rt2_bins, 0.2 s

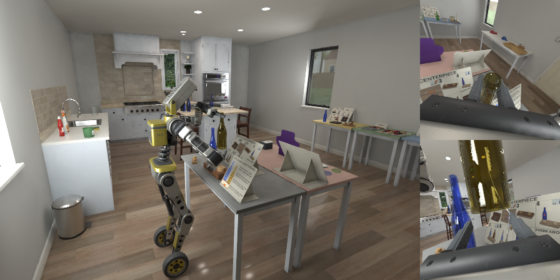R 418 -79 222, 69 66 29, 67 -74 6, 78. L 433 -87 508, 72 -60 -34, -64 -77 0, 28. Base. Camera -366 -1578 777, 40 88 -26, 91 -42 0

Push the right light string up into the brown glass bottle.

0 125 131 128 105 138 127 74 129 128 130 128 128 128 252 128 128 128
